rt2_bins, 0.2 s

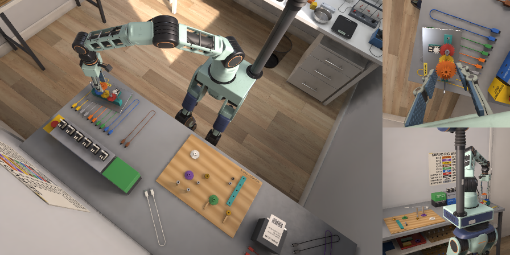R 427 -471 157, 0 0 -100, 85 52 0, 50. Base. Camera 781 187 1173, -39 -14 -91, -56 82 11

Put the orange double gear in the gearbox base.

0 128 128 125 128 128 128 175 128 128 128
